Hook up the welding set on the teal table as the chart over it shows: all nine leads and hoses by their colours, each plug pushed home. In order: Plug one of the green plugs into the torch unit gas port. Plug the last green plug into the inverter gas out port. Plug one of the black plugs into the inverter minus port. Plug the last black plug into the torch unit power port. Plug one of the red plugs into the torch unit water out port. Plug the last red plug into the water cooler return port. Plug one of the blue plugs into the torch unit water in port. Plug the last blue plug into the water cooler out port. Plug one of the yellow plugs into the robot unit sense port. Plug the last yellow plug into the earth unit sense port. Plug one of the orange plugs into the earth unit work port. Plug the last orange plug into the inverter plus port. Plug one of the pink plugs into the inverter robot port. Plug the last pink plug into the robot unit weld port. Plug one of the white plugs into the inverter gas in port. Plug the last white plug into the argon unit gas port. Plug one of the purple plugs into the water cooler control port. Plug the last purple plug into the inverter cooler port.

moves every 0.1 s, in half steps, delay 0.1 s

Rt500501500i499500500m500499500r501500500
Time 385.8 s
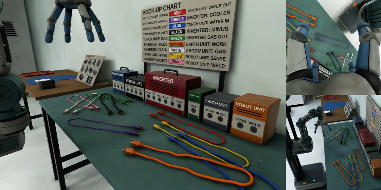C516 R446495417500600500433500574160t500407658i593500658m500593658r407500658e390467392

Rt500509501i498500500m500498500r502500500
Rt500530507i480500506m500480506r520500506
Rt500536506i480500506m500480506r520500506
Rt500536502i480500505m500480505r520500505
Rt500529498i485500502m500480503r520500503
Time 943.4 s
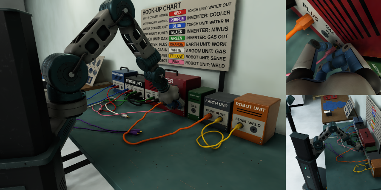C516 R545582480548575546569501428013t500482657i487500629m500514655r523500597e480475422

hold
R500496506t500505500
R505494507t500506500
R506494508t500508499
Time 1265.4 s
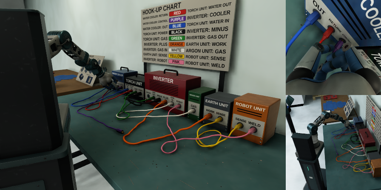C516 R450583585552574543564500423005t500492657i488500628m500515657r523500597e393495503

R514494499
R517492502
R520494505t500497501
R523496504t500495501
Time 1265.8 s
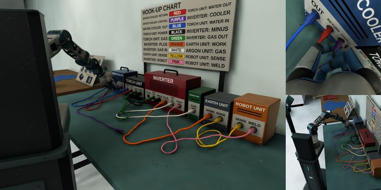C516 R451582585551575543564500423004t500492657i488500628m500516657r523500597e394494502

R524498506t500494501
R526498507
Rt500499501
R516498506t500506499
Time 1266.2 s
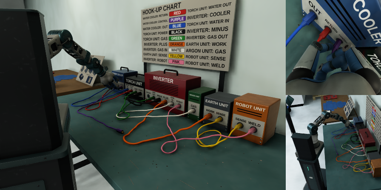C516 R453581585551575543564500423008t500485658i487500628m500512655r523500597e396494502

hold
hold
hold
R507498501t500510495
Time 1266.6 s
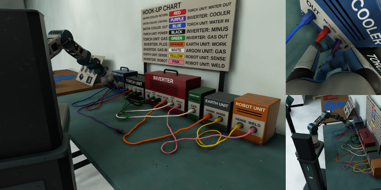C516 R453582585551575543564500423008t500485660i487500628m500512655r523500597e396494502

R501500499t500515492
R500500497t500519490
R501504499t500519490
R504504498t500519489
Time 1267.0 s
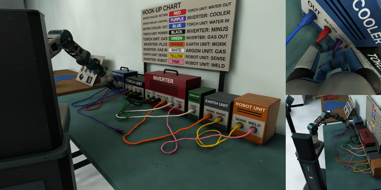C516 R452582585551574543564500423004t500491657i488500628m500515657r523500597e395494502

hold
hold
Rt500492500m500505500
hold
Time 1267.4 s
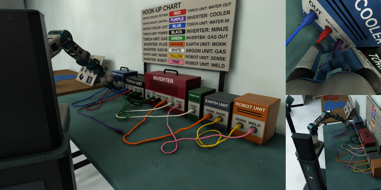C516 R452582585551574543564500423005t500492656i488500628m500517657r523500597e395494502

Rt500492499m500505500
Rt500493499m500506500
Rt500493499m500503500
Rt500489501m500501500
